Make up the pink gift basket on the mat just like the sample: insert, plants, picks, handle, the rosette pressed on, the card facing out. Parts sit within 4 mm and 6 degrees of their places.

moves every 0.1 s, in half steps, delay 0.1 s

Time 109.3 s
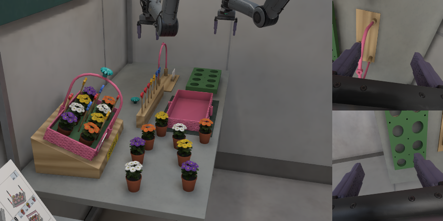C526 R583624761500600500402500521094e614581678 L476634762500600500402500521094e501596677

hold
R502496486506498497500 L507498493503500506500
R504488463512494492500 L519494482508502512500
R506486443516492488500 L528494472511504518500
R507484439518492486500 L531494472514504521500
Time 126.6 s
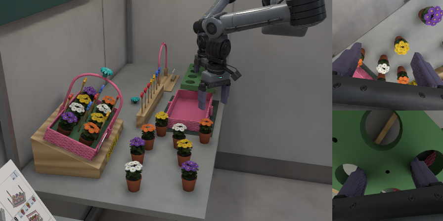C526 R551684737498600503557503418076e584574785 L544641555500600500416499446094e597544513

R471496395501498501500e422518431
R470494397503498503500e427518425
R473494396502500504500e435520419
R471494395502500504500e440518415
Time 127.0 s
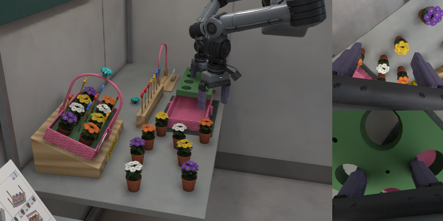C526 R545683714495600504557506418076e568578769 L544641556499600500416499446094e597544513

R470496397e445518409
R471496395501500501500e450516406
R473498396502500504500e457514401
R475504406
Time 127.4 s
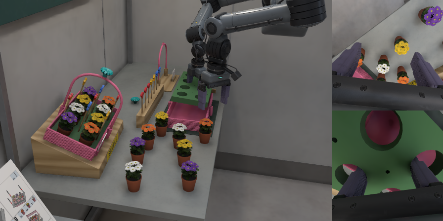C526 R538683690493600505557508418076e557582748 L544641556500600500416499446094e597544513

R478510420
R485516445501500501500
R491520468
R497514486
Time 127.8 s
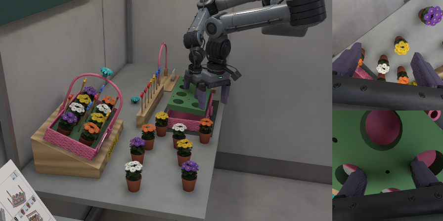C526 R534685675492599507557510418076e554585734 L544641555499600500416499446094e597544513

hold
R499500501
hold
R501502501
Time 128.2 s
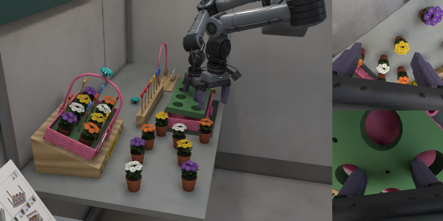C526 R533687674492599507557510418076e554586734 L544641556499600500416500446094e597544513

R501510501
R500518500
R501518499
R503514494
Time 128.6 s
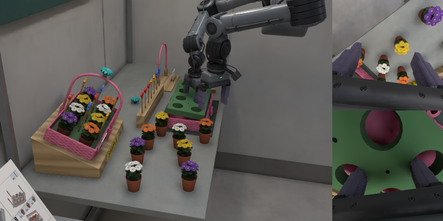C526 R534690674492599507557510418076e555588733 L544641556499600500416500446094e597544513

R503512494
R501512496
R501514499499500499500
R501514499
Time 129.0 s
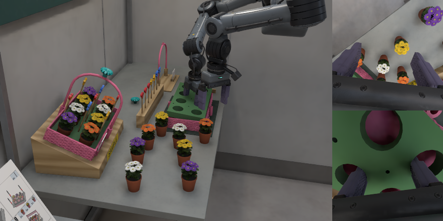C526 R534692673492599506557510418076e555589732 L544641555499600500416499446094e597544513

R501518501498500496500
R500522500495500493500
R500526500494500492500
R501528501493500493500e504508501
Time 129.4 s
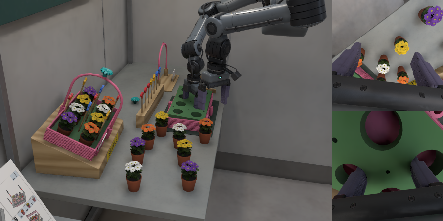C526 R534697673496600504557506418076e557592732 L544641555499600500416499446094e597544513

R501528501494500495500
R500528500496500496500
R501522499
R500514500
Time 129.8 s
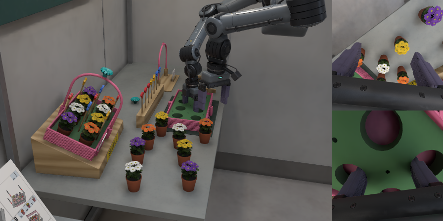C526 R534703674500600500557500418076e558594731 L544641555499600500416499446094e597544513

R500510500
R500506500
hold
hold
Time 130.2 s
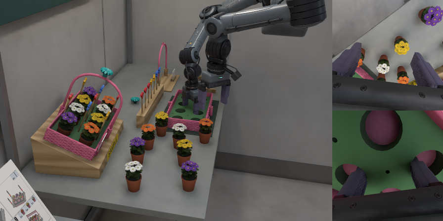C526 R534705673500600500557500418076e558595730 L544641556499600500416500446094e597544513

R500502500500500500517
hold
hold
hold
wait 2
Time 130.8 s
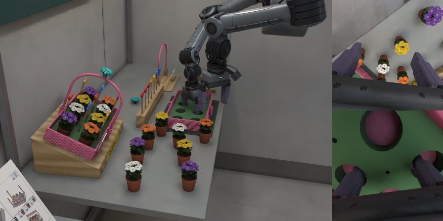C526 R534705673500600500557500418093e558595730 L544641555500600500416500446094e597544513

hold
hold
R500468500 L472516498
R499432501 L439532496
R498410509 L416542497
